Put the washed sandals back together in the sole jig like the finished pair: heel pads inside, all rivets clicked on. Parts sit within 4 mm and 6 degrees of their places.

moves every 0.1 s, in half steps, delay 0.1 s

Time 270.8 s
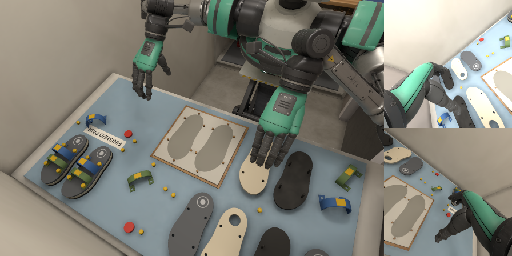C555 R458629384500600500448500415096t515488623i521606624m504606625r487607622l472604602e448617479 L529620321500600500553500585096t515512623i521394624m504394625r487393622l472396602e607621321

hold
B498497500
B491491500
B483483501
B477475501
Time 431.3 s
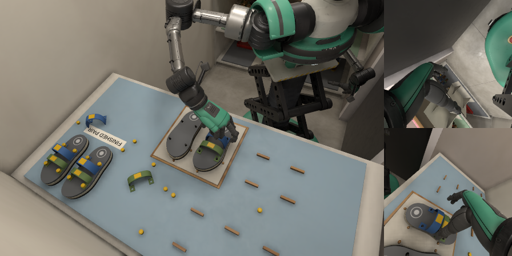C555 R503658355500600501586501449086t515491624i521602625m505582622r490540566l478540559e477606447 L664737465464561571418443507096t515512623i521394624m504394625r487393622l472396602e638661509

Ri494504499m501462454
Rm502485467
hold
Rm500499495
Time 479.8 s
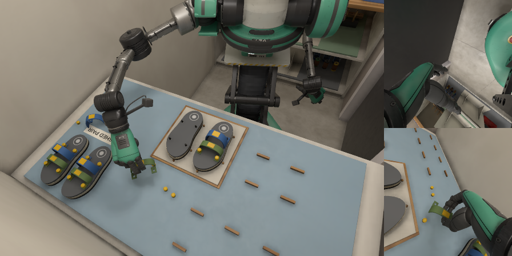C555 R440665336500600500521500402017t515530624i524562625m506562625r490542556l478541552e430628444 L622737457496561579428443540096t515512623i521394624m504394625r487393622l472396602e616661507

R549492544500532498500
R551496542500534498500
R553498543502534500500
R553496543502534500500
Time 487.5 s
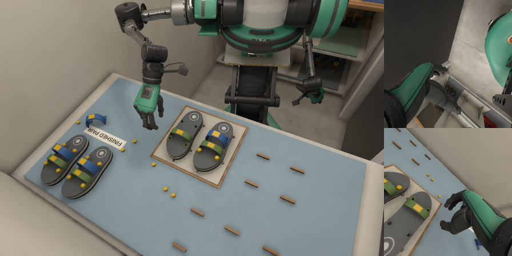C555 R447657371499600500465500406037t515521624i524573625m507573626r490540566l479539559e425618474 L622737457496561579428443540096t515512623i521394624m504394625r487393622l472396602e616661507

R418496528500480500500t500499500i500501500
R416498528500480500500
R416502528500480500500t500499500i500501500m500501500e509488543
R416504526500480500500t500499500
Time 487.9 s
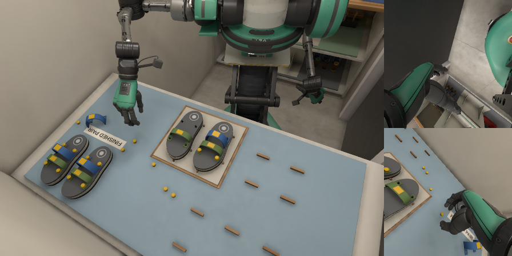C555 R430657378500600500479500402039t515520624i524574625m507574626r490540566l479539559e427613486 L622737457496561579428443540096t515512623i521394624m504394625r487393622l472396602e616661507

R415502524500480500500t500499500i500501500m500501500
R413504524500478500500t500499500
R410502526500478500500t500499500i500501500m500501499
R412502526500480500500t500499500
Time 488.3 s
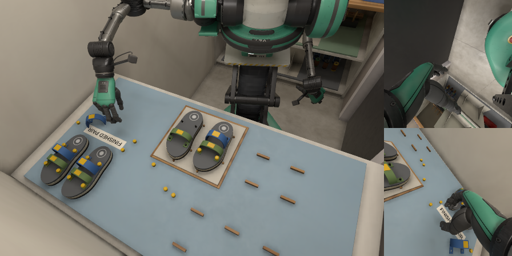C555 R411658383500600500495500400041t515519624i524575625m507575625r490540566l479539559e428613489 L622737457496561579428443540096t515512623i521394624m504394625r487393622l472396602e616661507

R416500526500480502500t500498500i500501500m500501500
R418502526500478502500t500499500
R421506525500478500500
R429510522500484500500
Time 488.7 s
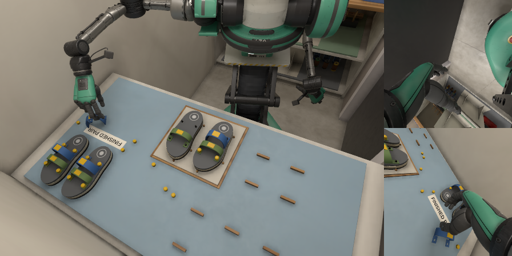C555 R393659388500600499510499401043t515518624i524576625m507576625r490540566l479539559e427614486 L622737457496561579428443540096t515512623i521394624m504394625r487393622l472396602e616661507

R441514521500488502500
R458522517502492502500
R470526513
R481526508
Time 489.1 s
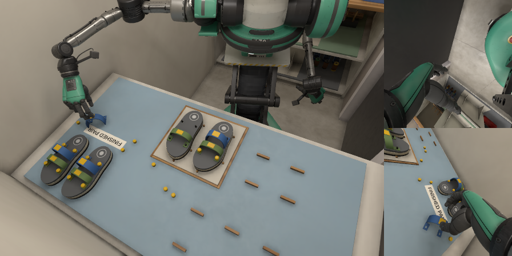C555 R383663392500600500516500401043t515518624i524576625m507576625r490540566l479539559e426616482 L622737457496561579428443540096t515512623i521394624m504394625r487393622l472396602e616661507

R485520504
R494512503
R498504502
hold
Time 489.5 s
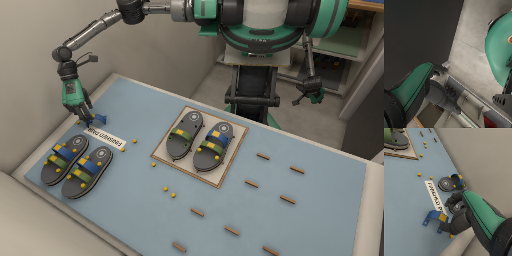C555 R381666393500600500516500401043t515518624i524576625m507576625r490540566l479539559e426616481 L622737457496561579428443540096t515512623i521394624m504394625r487393622l472396602e616661507

hold
R498502500
R498508500
R496516502t501505500i500497500m499497500r500500499
R496520503t500502500r501500500
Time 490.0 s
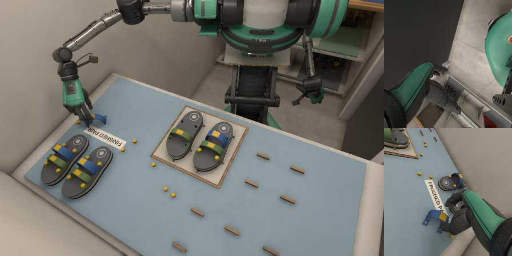C555 R381668393500600500516500401042t515519624i524575625m507575625r490540566l479539559e426616481 L622737457496561579428443540096t515512623i521394624m504394625r487393622l472396602e616661507

R496518503t500503500r500500499
R496516502t500508499i499496499m500496499r500500498l500500498
R498516500500502500500t500501500i500499500m500499500r499500500l500501500
R498514500t500505499i500497499m500497499r500500499l500500499
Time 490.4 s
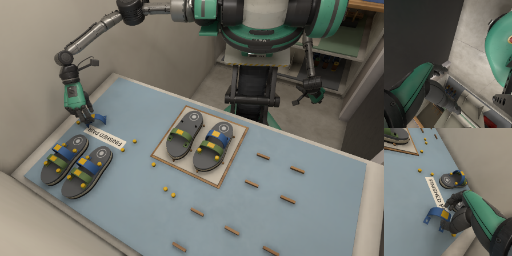C555 R380672393500600500516500401031t515525624i523571625m506571625r490540565l479539558e426617480 L622737457496561579428443540096t515512623i521394624m504394625r487393622l472396602e616661507

R500510500t500497500i500501500m500501500r500500501l500500501
R500506500
Rt500497501r500500501
hold
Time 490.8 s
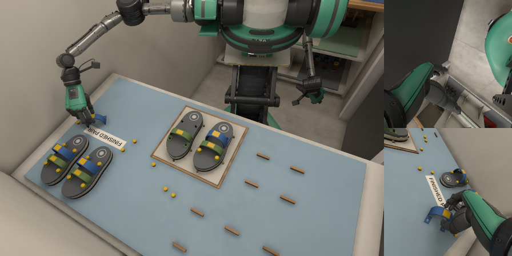C555 R380673393500600500515500401035t515522624i523572625m506572625r490540566l479539559e426617480 L622737457496561579428443540096t515512623i521394624m504394625r487393622l472396602e616661507

hold
R500500498t500501500i500501500
R500498496t500506499i500499500m500498500r500500499
Rt500502500r500500501
Rt500503500i500500501m500499500r500500501
Rt501507499i500497500m500497500r500500499l500500499
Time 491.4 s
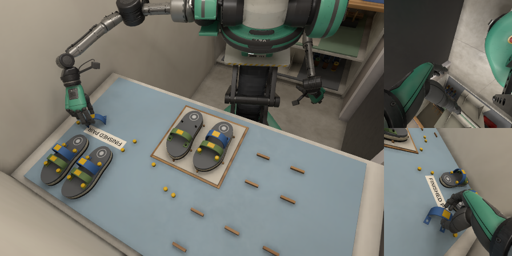C555 R380673393500600500515500401031t515525624i523571625m506570625r490540566l479539559e426617480 L622737457496561579428443540096t515512623i521394624m504394625r487393622l472396602e616661507

Rt500499500i501500500m501500500r500500499l501500500
Ri500499500r500501500l500500501
Rt499499500i500499500m500499500r500500501l500500501
Rt500503500i500495500m500496500
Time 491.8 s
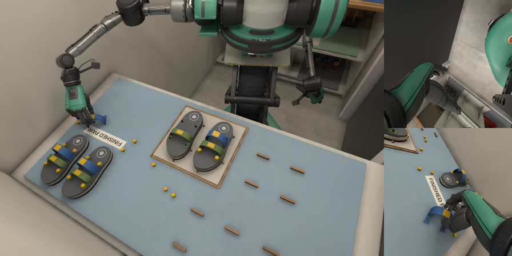C555 R380673393500600500515500401030t515525624i524571625m507570625r490540566l479539560e426617480 L622737457496561579428443540096t515512623i521394624m504394625r487393622l472396602e616661507

hold
Rt500503500i500495500m500496500
Rt500499500i500495500m499500500
Rt500503499i500499499m500499499r500500499
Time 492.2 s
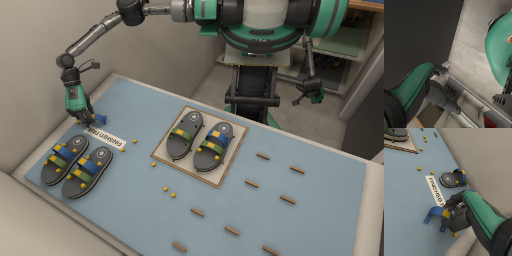C555 R380673393500600500515500401024t515527624i524566626m507566625r490540566l478539560e426617480 L622737457496561579428443540096t515512623i521394624m504394625r487393622l472396602e616661507

Rt501510498i499497499m500497499r500500497l501500498
Rt502516496i499496498m500494498
Rt501514496i499494498r500500497l501500497
Rm499493498r500500497
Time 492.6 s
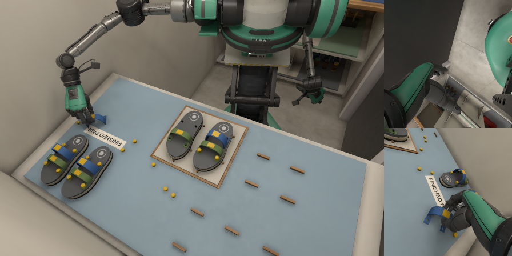C555 R380673393500600500515500401022t515529624i524566625m506566625r490540564l479539558e426617480 L622737457496561579428443540096t515512623i521394624m504394625r487393622l472396602e616661507

R502496498t501512497i499493499r500500497l501500497
R502494498m500493498r500500497
R502486498r500500497l500500498
R506480499i499493498r500501497l500500498
